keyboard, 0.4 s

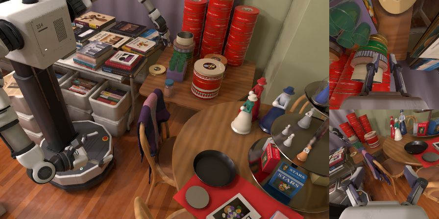R -196 664 511, 71 24 66, 61 25 -75, 96. L 55 783 1592, 29 89 36, -83 5 55, 25. Camera 1671, 3 68 73, 100 -4 0

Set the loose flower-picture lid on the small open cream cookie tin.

L> a32 f43 s27 k4 q15 j4 x5
